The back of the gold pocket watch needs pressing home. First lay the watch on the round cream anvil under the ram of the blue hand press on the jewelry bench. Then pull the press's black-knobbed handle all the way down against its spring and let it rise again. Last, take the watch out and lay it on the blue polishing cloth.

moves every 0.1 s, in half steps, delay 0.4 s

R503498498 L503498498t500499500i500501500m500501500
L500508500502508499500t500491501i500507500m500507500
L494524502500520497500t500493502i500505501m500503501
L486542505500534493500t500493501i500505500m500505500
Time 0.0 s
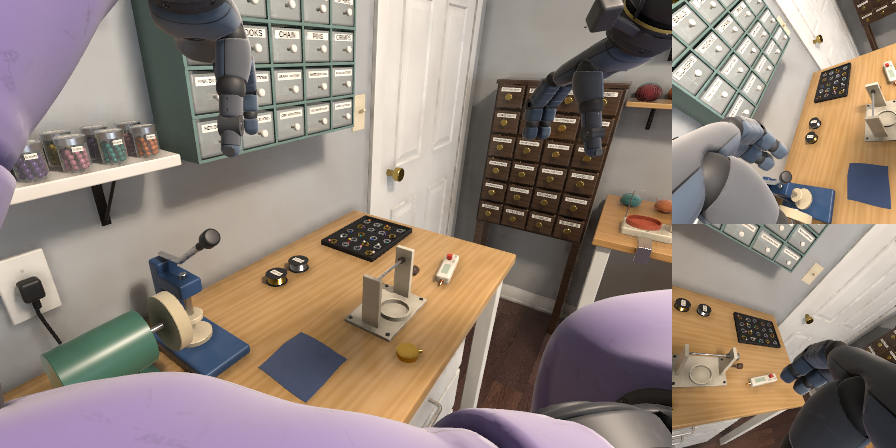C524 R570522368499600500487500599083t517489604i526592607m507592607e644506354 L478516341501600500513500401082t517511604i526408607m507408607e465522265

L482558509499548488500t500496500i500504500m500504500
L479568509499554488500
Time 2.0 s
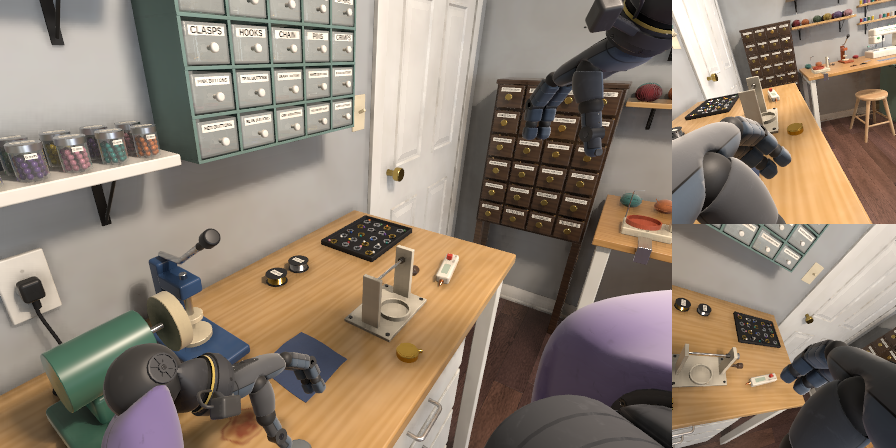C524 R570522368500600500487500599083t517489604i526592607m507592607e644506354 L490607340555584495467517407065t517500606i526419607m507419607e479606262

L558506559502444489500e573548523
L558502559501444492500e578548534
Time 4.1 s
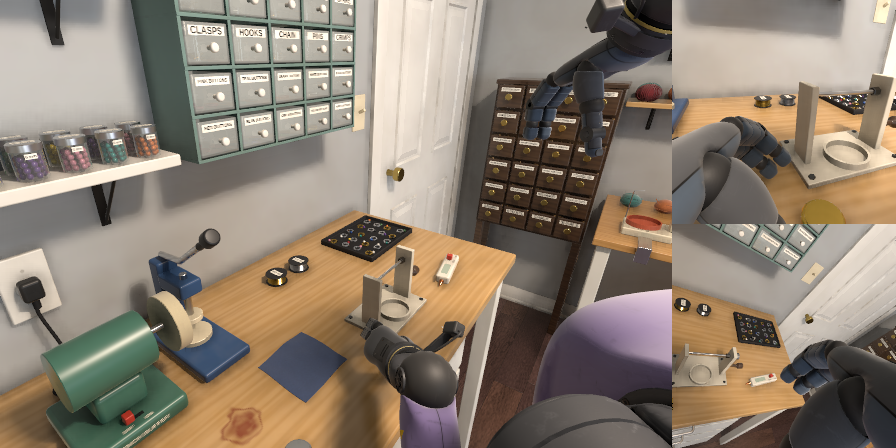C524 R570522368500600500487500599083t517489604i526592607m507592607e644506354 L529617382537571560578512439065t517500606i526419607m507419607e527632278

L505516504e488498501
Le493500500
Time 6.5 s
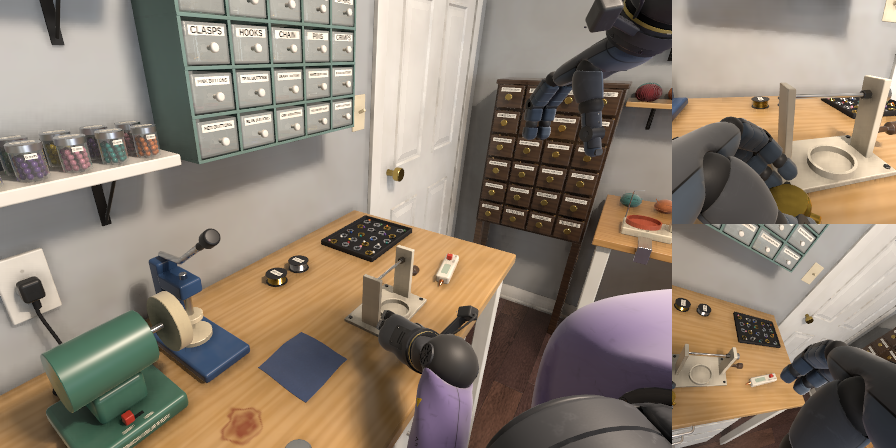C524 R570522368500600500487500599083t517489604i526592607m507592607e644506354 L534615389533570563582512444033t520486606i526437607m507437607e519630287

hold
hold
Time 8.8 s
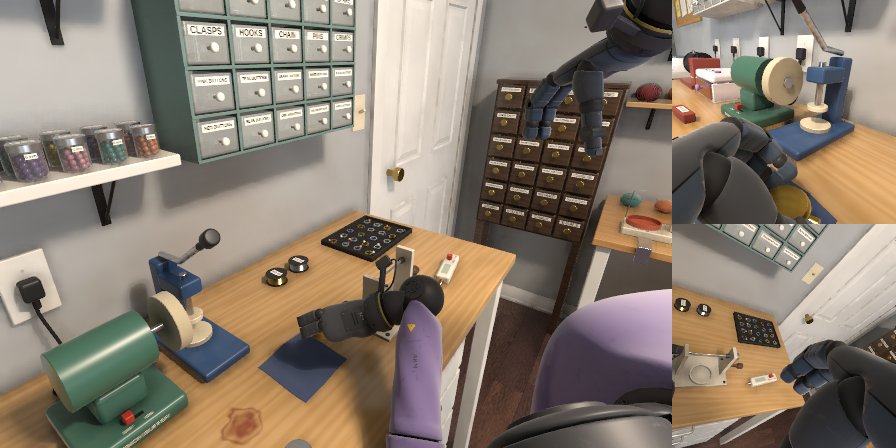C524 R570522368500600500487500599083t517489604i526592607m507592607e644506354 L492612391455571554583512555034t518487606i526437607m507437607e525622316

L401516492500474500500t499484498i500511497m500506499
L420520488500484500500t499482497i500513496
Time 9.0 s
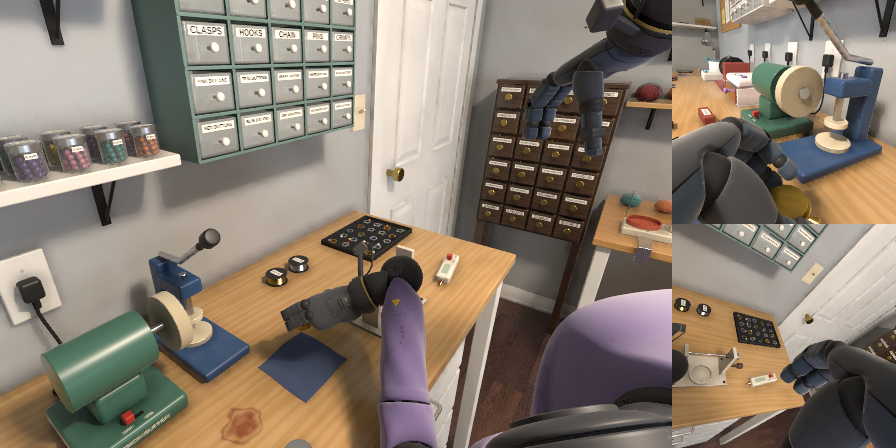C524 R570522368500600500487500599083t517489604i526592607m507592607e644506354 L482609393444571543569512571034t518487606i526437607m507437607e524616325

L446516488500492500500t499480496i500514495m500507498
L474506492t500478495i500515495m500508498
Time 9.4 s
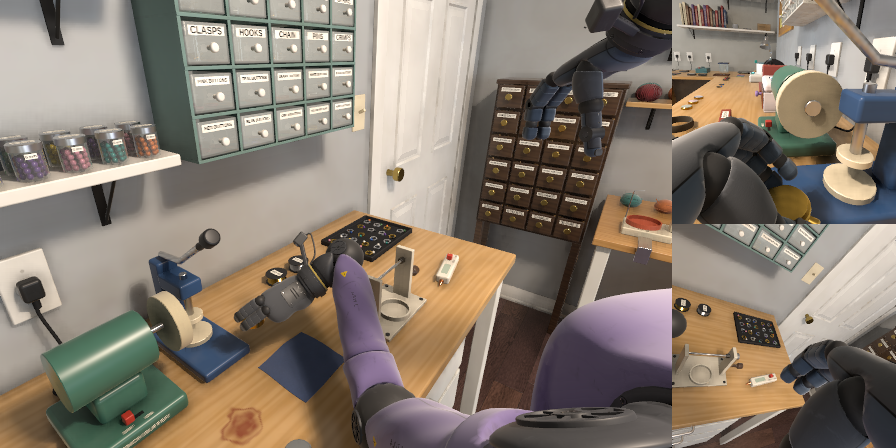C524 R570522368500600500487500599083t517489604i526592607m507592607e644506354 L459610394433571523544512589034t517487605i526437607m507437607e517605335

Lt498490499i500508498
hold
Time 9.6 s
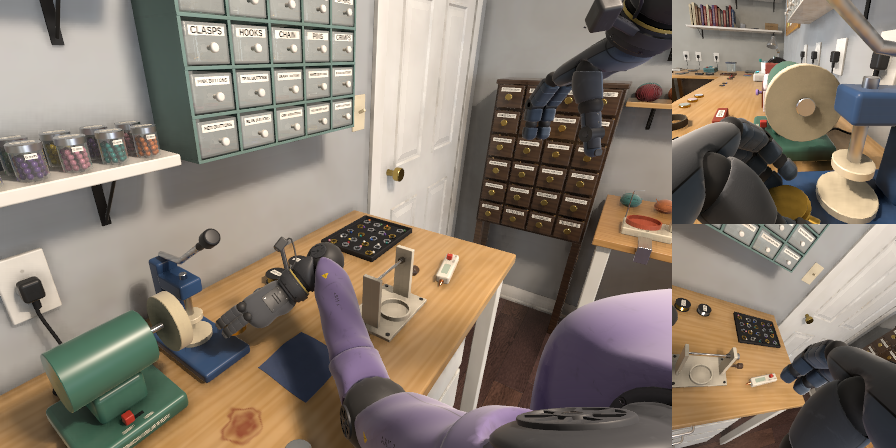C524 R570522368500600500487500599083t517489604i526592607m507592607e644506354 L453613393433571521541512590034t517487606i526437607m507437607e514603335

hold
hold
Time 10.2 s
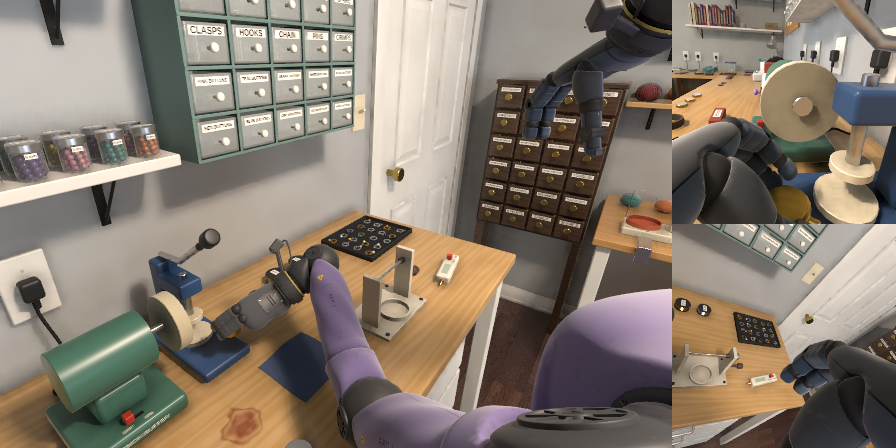C524 R570522368500600500487500599083t517489604i526592607m507592607e644506354 L452613392433571521541512590035t517488606i526437607m507437607e513603335

L451510505t500488498
L452504509t500486498i500509498
L453500511t501484498i500510497m500505499
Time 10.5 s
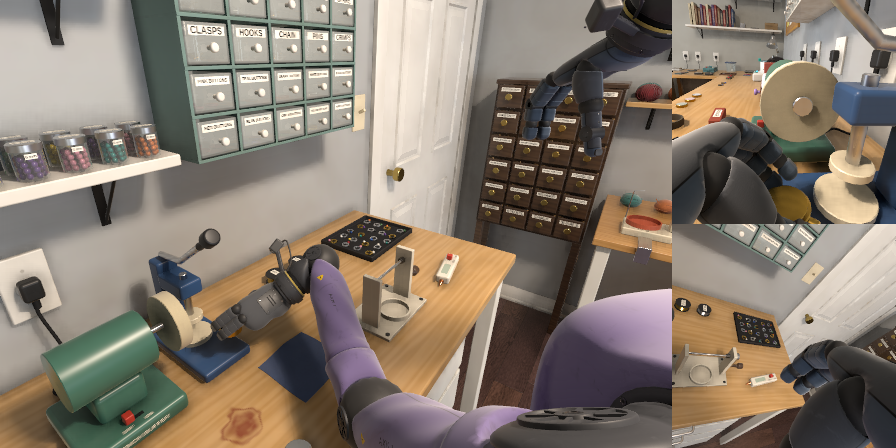C524 R570522368500600500487500599083t517489604i526592607m507592607e644506354 L452613392433571521541512590035t517488606i526437607m507437607e513603335

L456498511t501483497i500512497m500506499
L469500509t501481496i500513496
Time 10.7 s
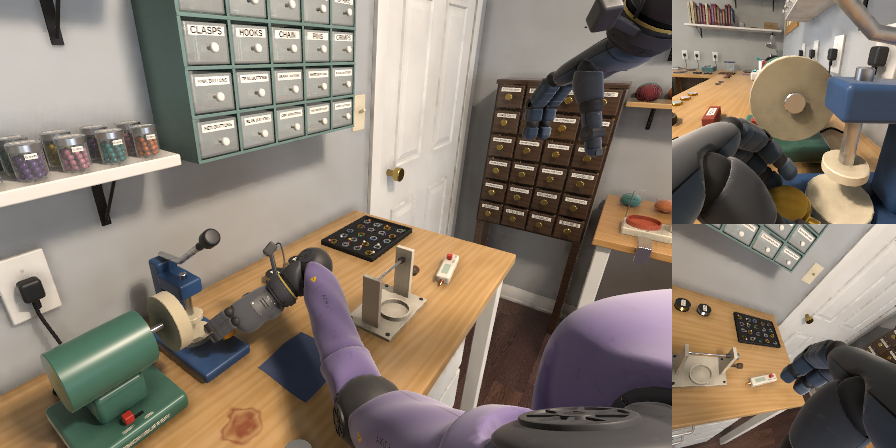C524 R570522368500600500487500599083t517489604i526592607m507592607e644506354 L447615393432570521541512590035t517488606i526437607m507437607e511602335

L481502505t500479496i500515495m500508498
L493500500
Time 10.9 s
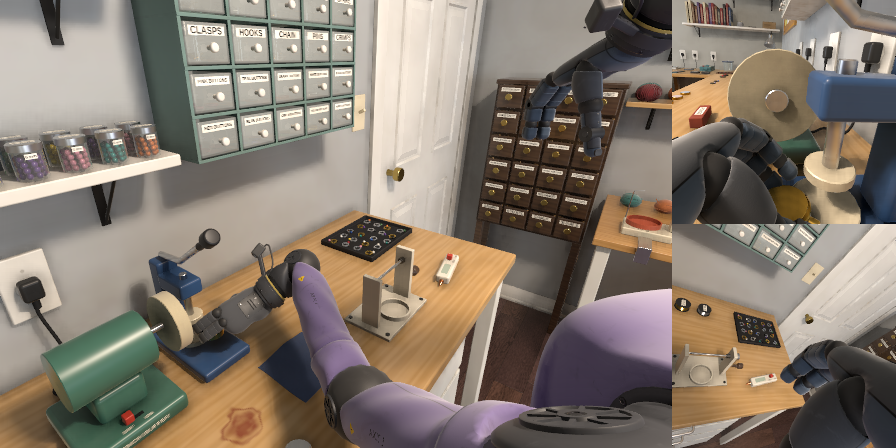C524 R570522368500600500487500599083t517489604i526592607m507592607e644506354 L441616394432570521541512590035t517488606i526437607m507437607e509599337

L499500498t498485498i500512497m500506499
Lt498484497
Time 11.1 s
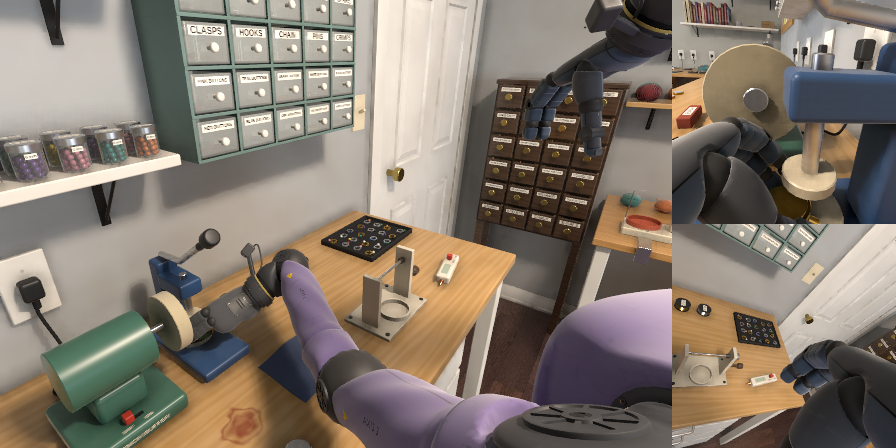C524 R570522368500600500487500599083t517489604i526592607m507592607e644506354 L436617395432571521541512591034t518487606i526437607m507437607e506594339

Lt499482497i500513496m500507499
Lt499485498i500511497m500505499
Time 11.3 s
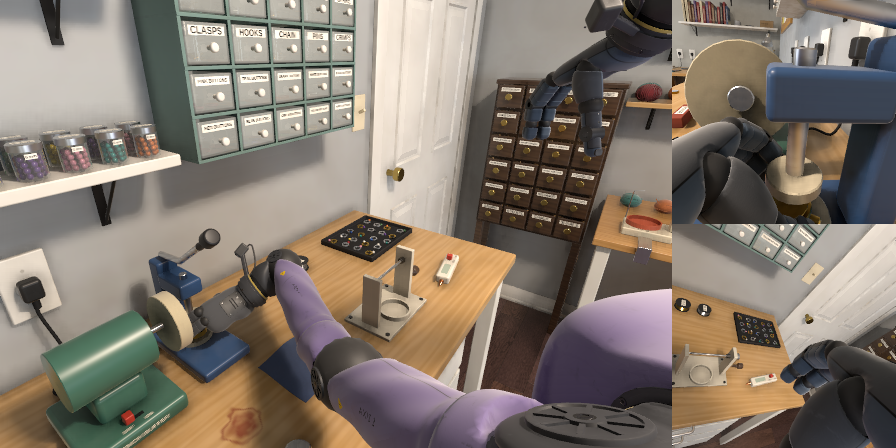C524 R570522368500600500487500599083t517489604i526592607m507592607e644506354 L434617396432570521541512590034t519486605i526437607m507437607e505591341

Lt500495499i500504499m500502499
L503498498t500501500i500499500m500499500
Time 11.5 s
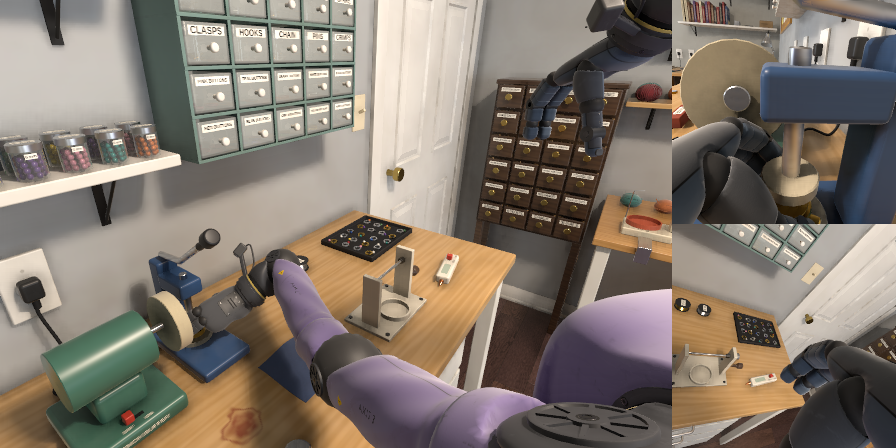C524 R570522368500600500487500599083t517489604i526592607m507592607e644506354 L433617397432570521541512590034t519487606i526437607m507437607e505590341

Lt500503500i500497500m500497500
Lt500505500i500495500m500495500
Lt499507500i500491500m500490500
Lt498506500i500493500m500490500
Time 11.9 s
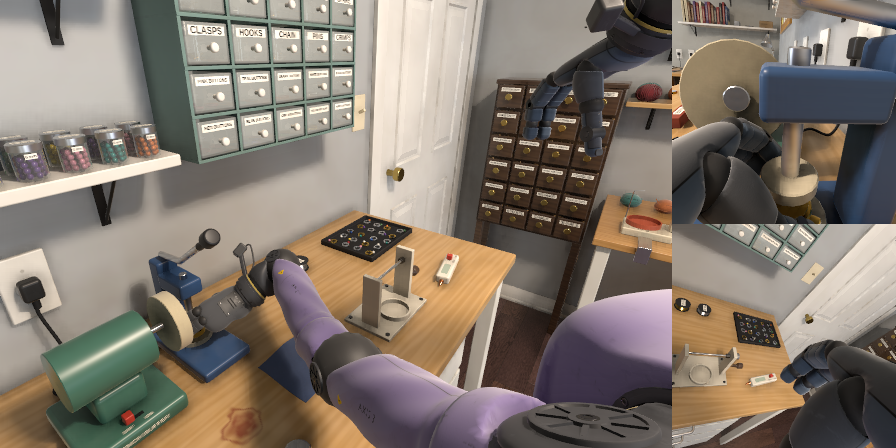C524 R570522368500600500487500599083t517489604i526592607m507592607e644506354 L433617397432570521541512590035t519487606i526437607m507437607e505590341

hold
L506494495t499498500m500498500
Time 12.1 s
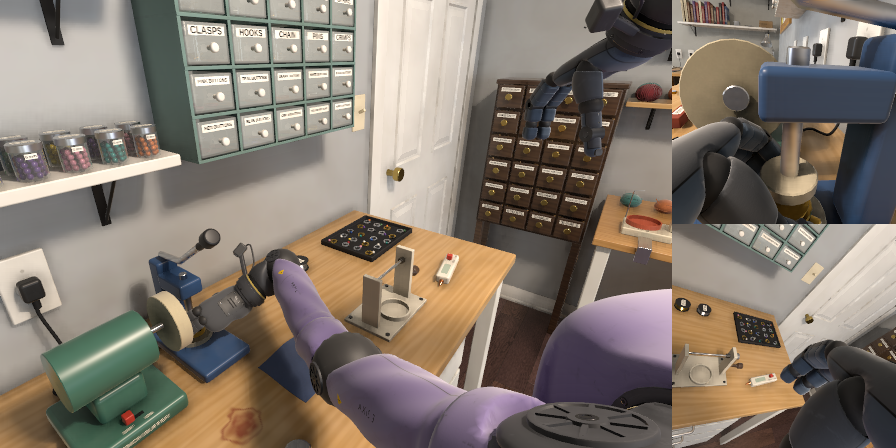C524 R570522368500600500487500599083t517489604i526592607m507592607e644506354 L433617397432570521541512590038t519489606i526436607m507436607e505590341

L526494491t499497500m500501500
L544492485
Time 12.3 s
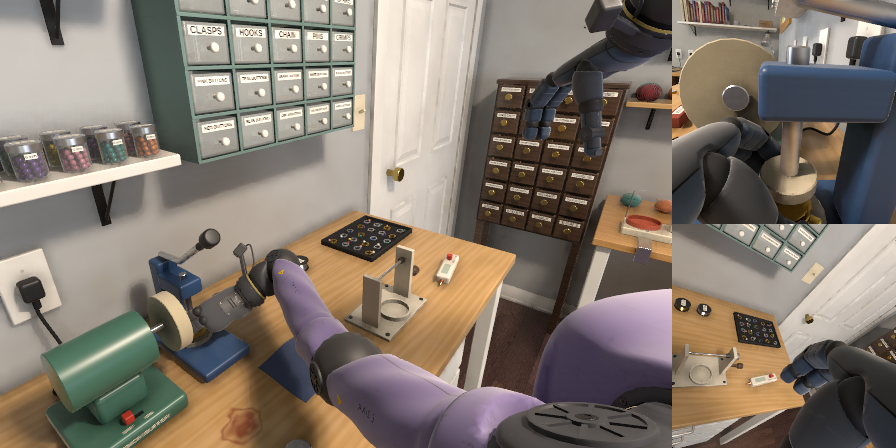C524 R570522368500600500487500599083t517489604i526592607m507592607e644506354 L433618397432570521541512590045t519492606i526431607m507431607e505590341

L554490482
L555486481500498500500
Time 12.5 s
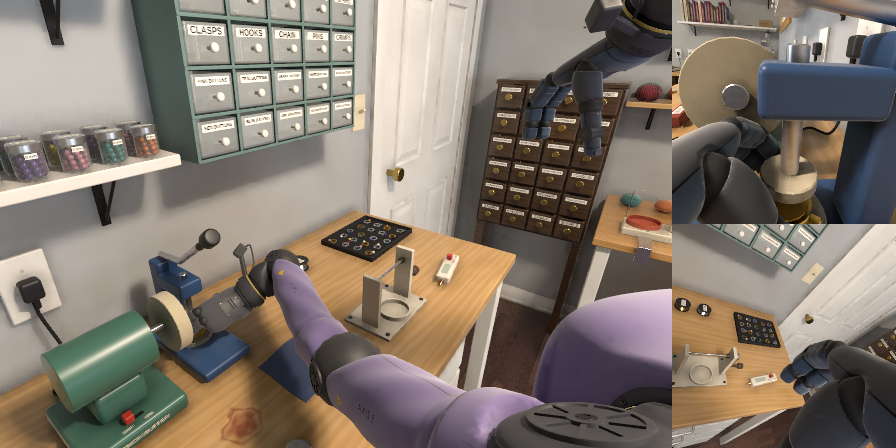C524 R570522368500600500487500599083t517489604i526592607m507592607e644506354 L433618397432570521541512590053t518495606i526427607m507427607e505590341

L550470480500496500500
L542448476500494500500e505510494
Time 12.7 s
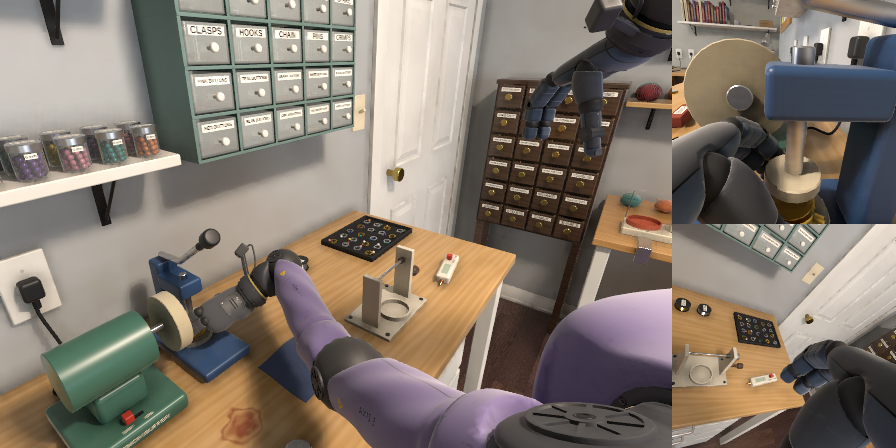C524 R570522368500600500487500599083t517489604i526592607m507592607e644506354 L435618396432570521541512590052t517494606i526427607m507427607e506593340

L533422470502490499500
L526404468503488498500e506484515
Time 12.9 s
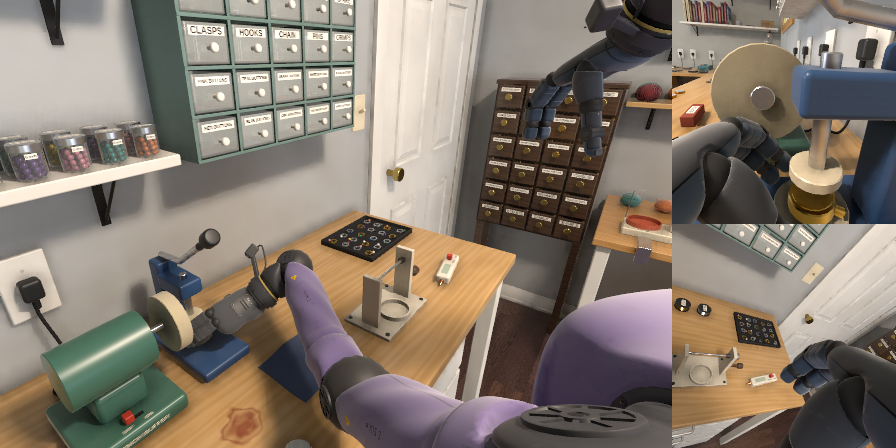C524 R570522368500600500487500599083t517489604i526592607m507592607e644506354 L441617394432570522541512590050t517493606i526427607m507427607e509598337

L527394472505488494500e530474533
L526394475509490488500e547462545
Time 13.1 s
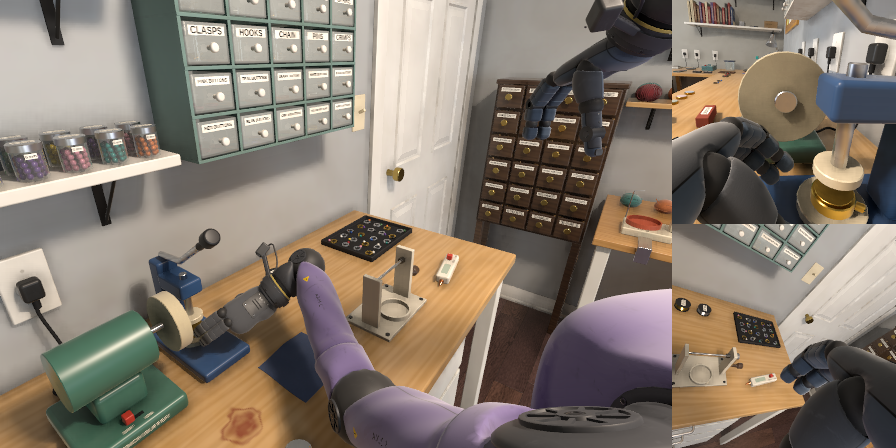C524 R570522368500600500487500599083t517489604i526592607m507592607e644506354 L446614392432571521540512591050t517493606i526427607m507427607e511601336

L524394479514492482500e551444551
L520394480519494478500e547428552
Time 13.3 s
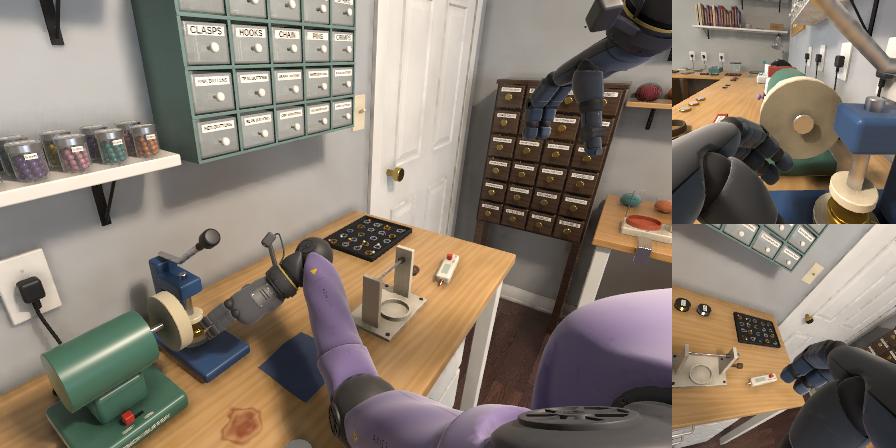C524 R570522368500600500487500599083t517489604i526592607m507592607e644506354 L450606389432571519537511592050t517493606i526427607m507427607e510602335

L514400482518496481500e533420547
L504412485515496484500e521420537
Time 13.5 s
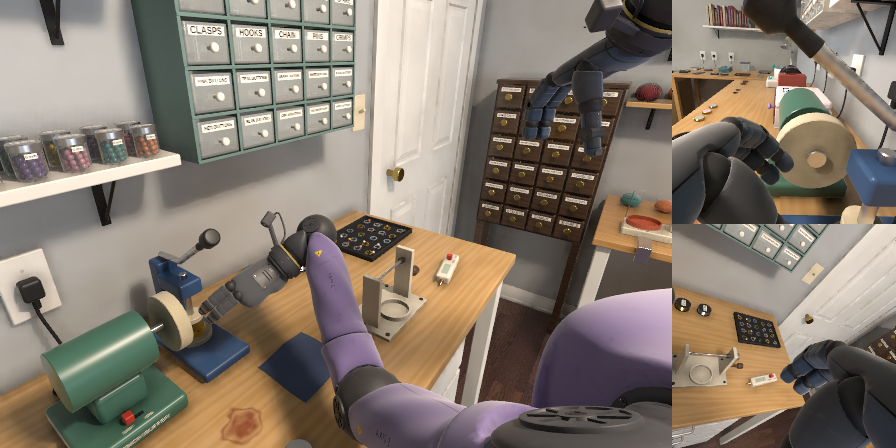C524 R570522368500600500487500599083t517489604i526592607m507592607e644506354 L452598387432571517534510593050t517493606i526427607m507427607e513600338

L489436488510498490500e508434527
L478460491504500495500e499452516
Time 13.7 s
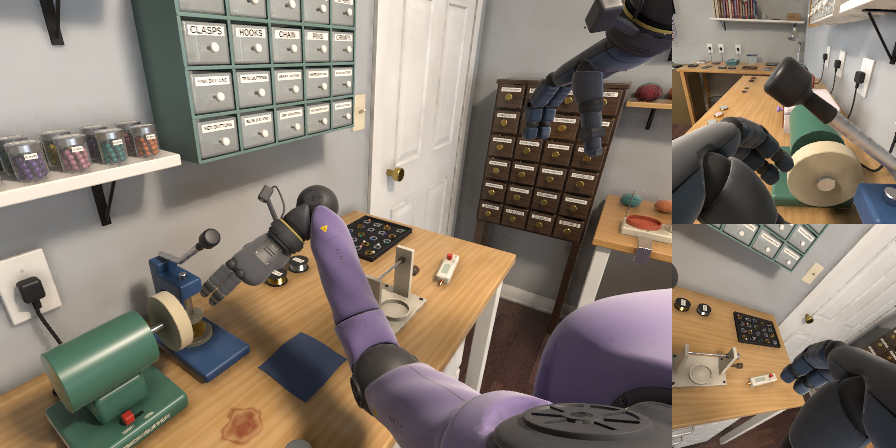C524 R570522368500600500487500599083t517489604i526592607m507592607e644506354 L455584384437576519531501595050t517493606i526427607m507427607e519594344

L484480495e498474507
hold
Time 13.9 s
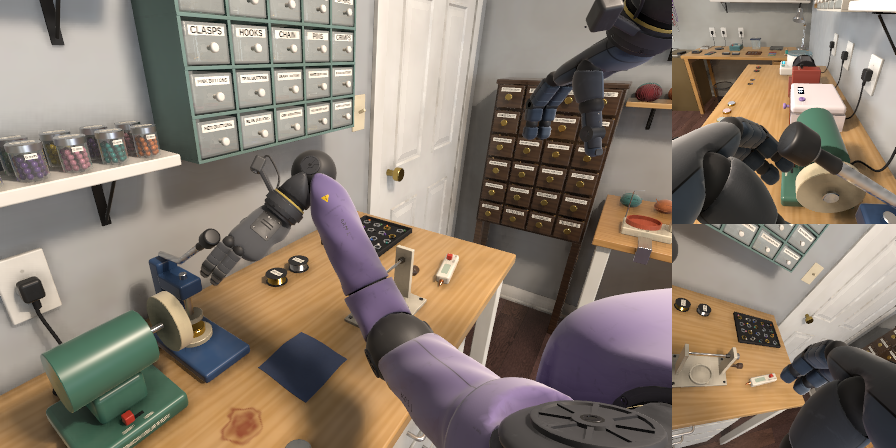C524 R570522368500600500487500599083t517489604i526592607m507592607e644506354 L457573383443579524529492595050t517493606i526427607m507427607e523586349

hold
hold
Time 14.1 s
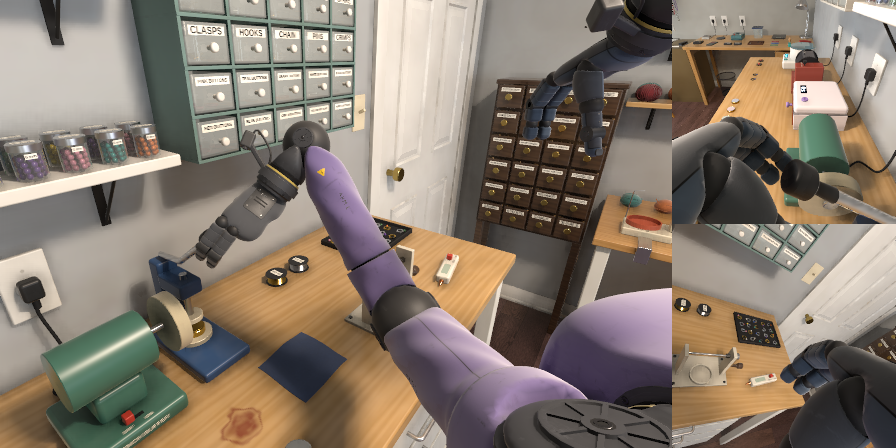C524 R570522368500600500487500599083t517489604i526592607m507592607e644506354 L456567382446580527528487595050t517493606i526427607m507427607e524578352

Lt500489500i500512500m500512500
hold
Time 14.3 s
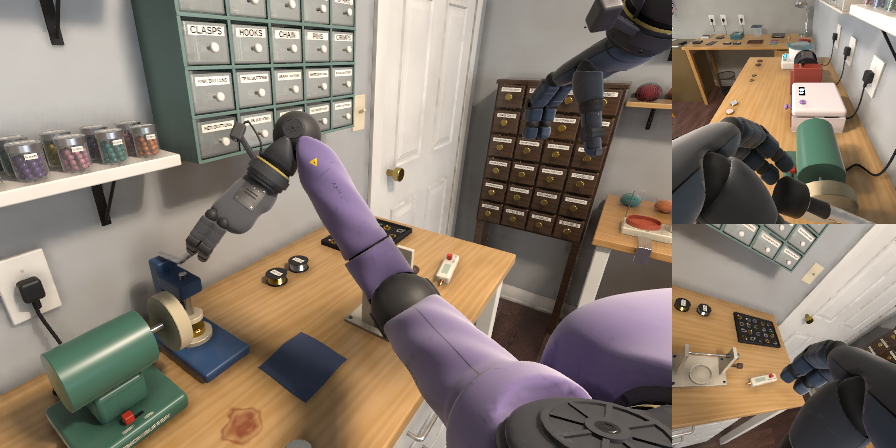C524 R570522368500600500487500599083t517489604i526592607m507592607e644505354 L453564381448581527528486595050t517493606i526427607m507427607e524575353

Lt500489500i500513500m500513500
Lt500490500i500513500m500513500
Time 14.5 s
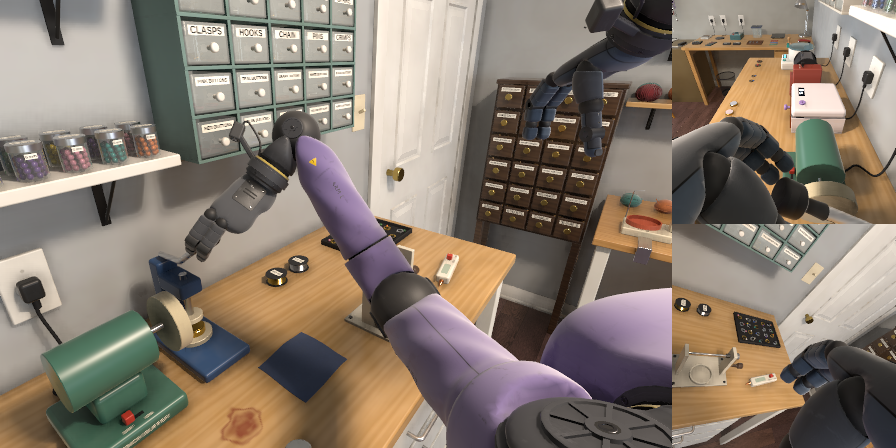C524 R570522368500600500487500599083t517489604i526592607m507592607e644506354 L453564381447581527528486595050t517493606i526427607m507427607e524575353

Lt500490500i500506500m500506500
Lt500503499i500501499m500504499
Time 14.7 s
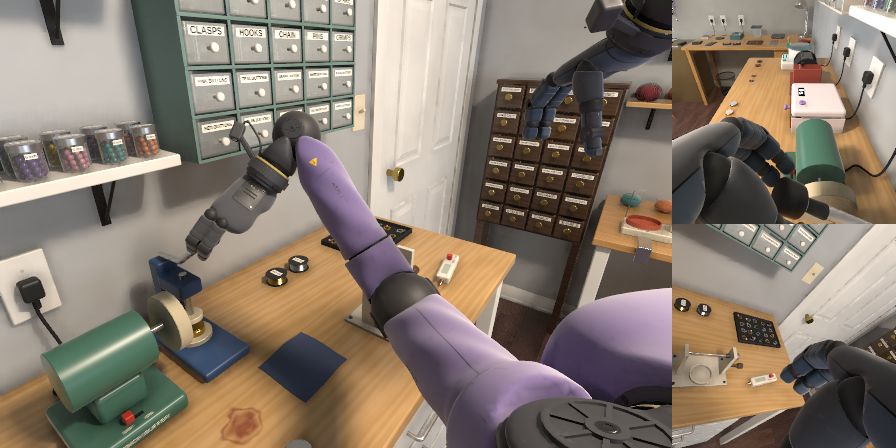C524 R570522368500600500487500599083t517489604i526592607m507592607e644506354 L453564381447581527528486595039t517488606i526433607m507433607e524575353

L505508496505498506500t501490497i500508496m500505497
L512526493512498516500t502480494i500515494m500509497e508556484
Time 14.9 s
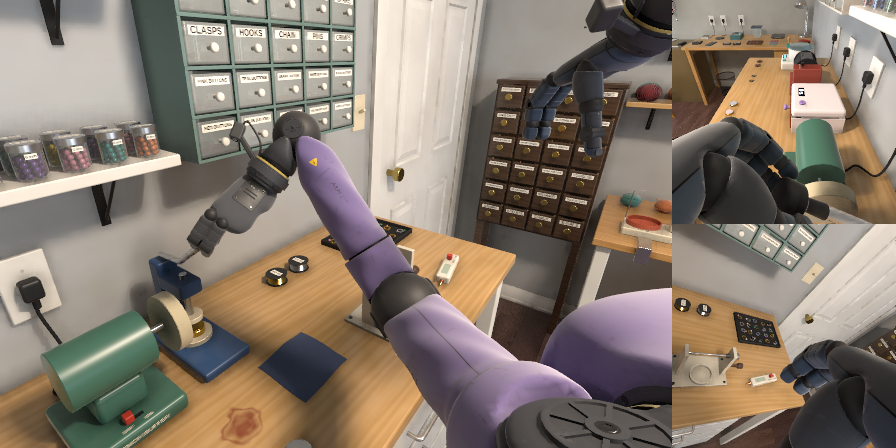C524 R570522368500600500487500599083t517489604i526592607m507592607e644505354 L453564381447581527528486595026t517482606i526441607m507441607e524575353

L518546491519500525500t503472490i500518491m500510496e507592467
L519562488523500533500t503473491i500518492m500510496e506612448
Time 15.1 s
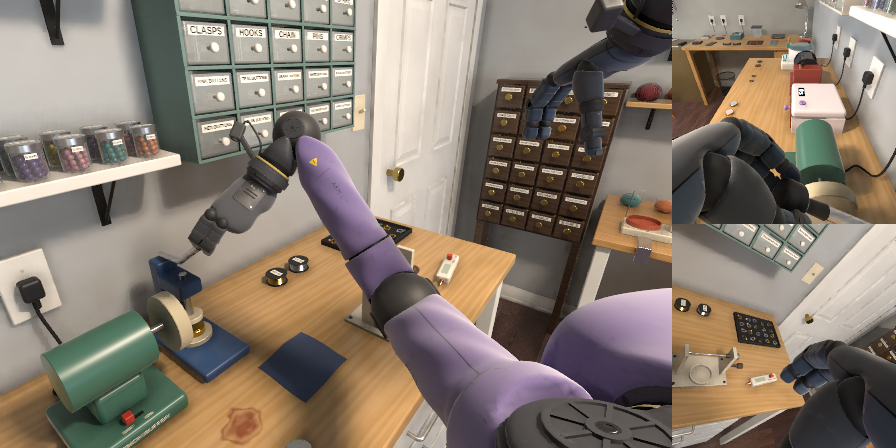C524 R570522368500600500487500599083t517489604i526592607m507592607e644505354 L453563381447581527528486595022t516481607i526443608m507443608e524575353

L517570490525500536500i500520491m500512496e509612436
L512572493527500535500t504474491e508602428
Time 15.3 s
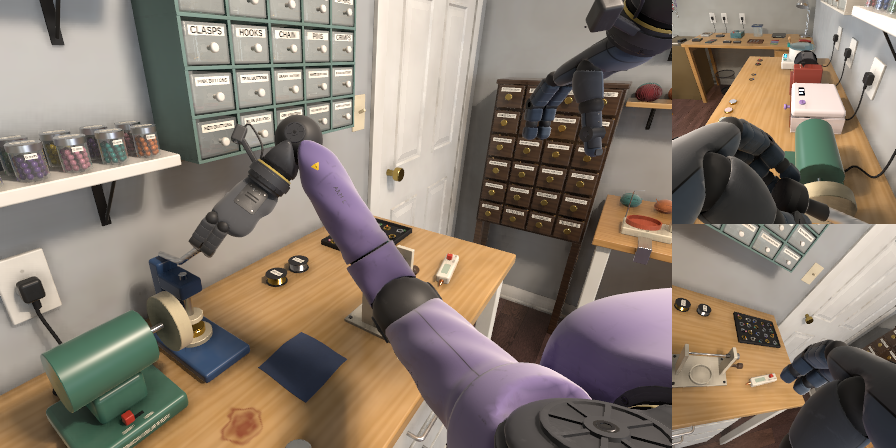C524 R570522368500600500487500599083t517489604i526592607m507592607e644505354 L454565381444578529527485595021t516481605i526444607m507444607e525576352

L508564497523502530500e509580436
L503548500518502524500e508554451
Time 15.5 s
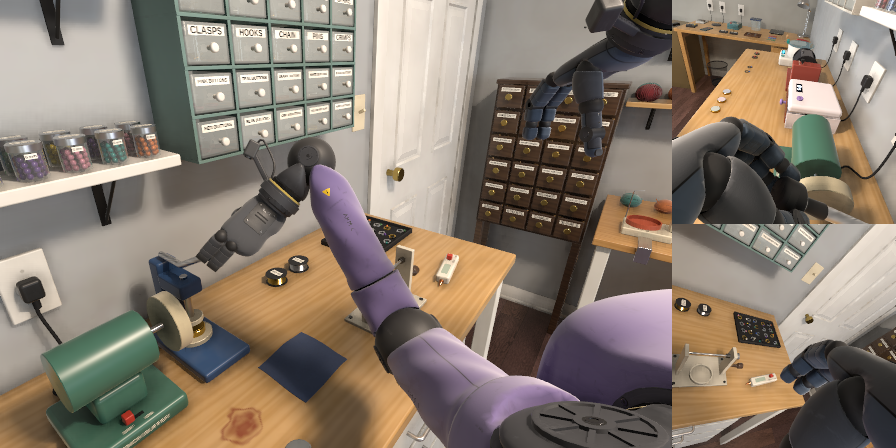C524 R570522368500600500487500599083t517489604i526592607m507592607e644506354 L455571380436569534529480594019t516479605i526444607m507444607e525586349

L501538504515500519500
L499534506513500518500
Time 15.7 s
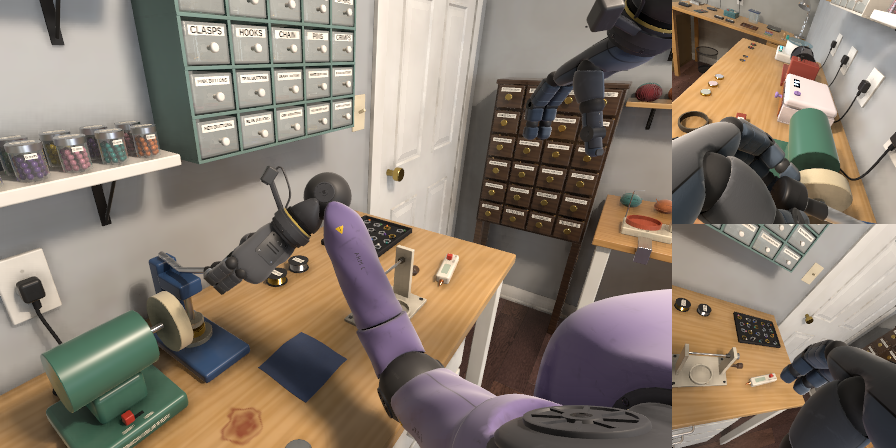C524 R570521368500600500487500599083t517489604i526592607m507592607e644506354 L457578378427556540532475592019t516479605i526444607m507444607e526599342

L499532506512502516500
L498528507511502514500
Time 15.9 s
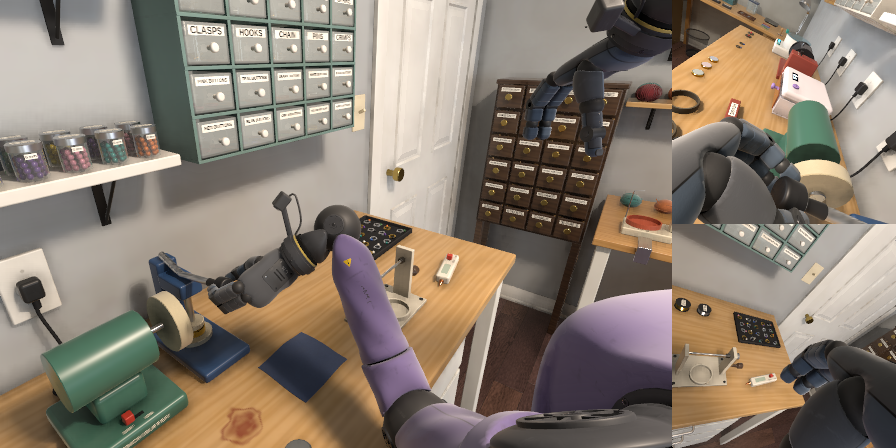C524 R570522368500600500487500599083t517489604i526592607m507592607e644506354 L457585378422544545535472589019t516479605i526444607m507444607e528608335

L498530507506500508500
hold
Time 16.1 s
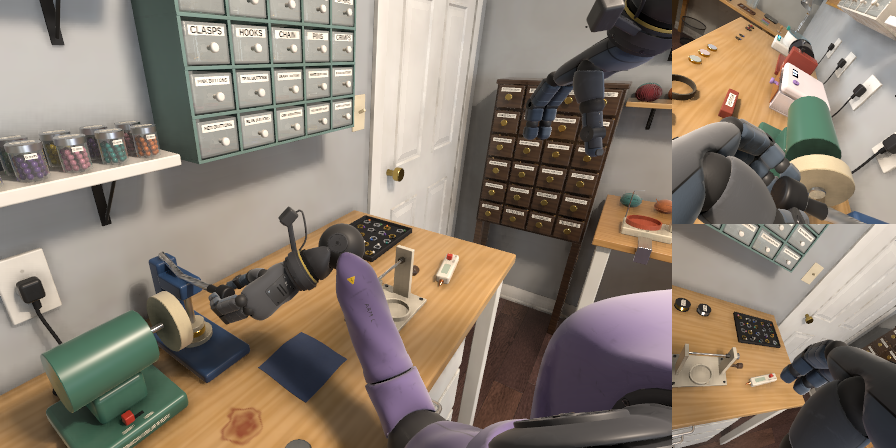C524 R570521368500600500487500599083t517489604i526592607m507592607e644506354 L457588378419536546537469588019t516479605i526444607m507444607e528613330

L496524508
L495520506498502497500
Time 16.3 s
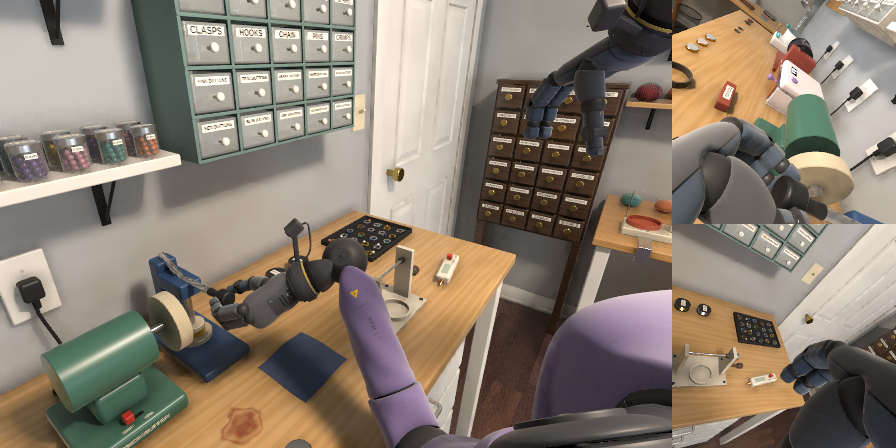C524 R571521368499600500487499599083t517489604i526592607m507592607e644506354 L457590378417528548539467586019t517479605i526444607m507444607e529615327

hold
hold
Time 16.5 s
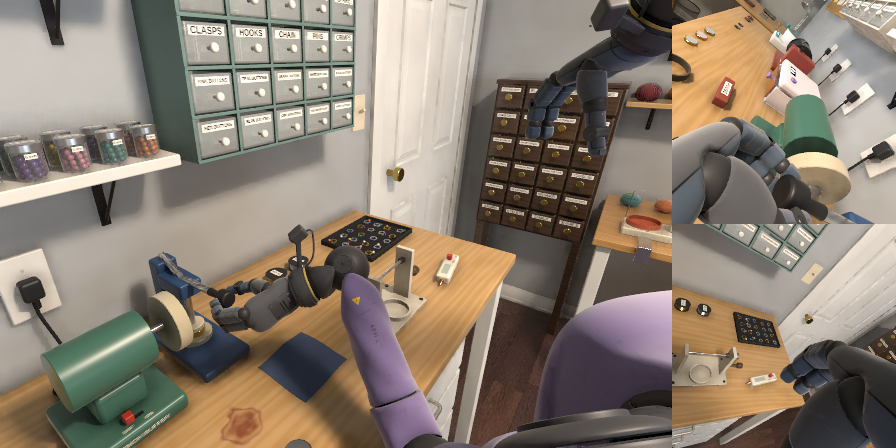C524 R571521368499600500487499599083t517489604i526592607m507592607e644506354 L457591378416524549540467585020t519480605i526444607m507444607e529617325

L498496504488500484500
L500470503478500471500
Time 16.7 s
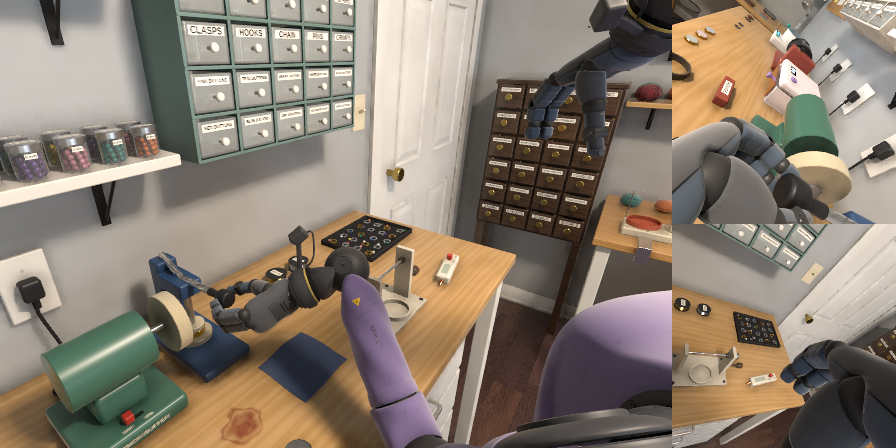C524 R571522368499600500487500599083t517489604i526592607m507592607e644506354 L457591378416523549540467585020t519480605i526444607m507444607e529617325

L500436503472500463500
L496408505467500457500
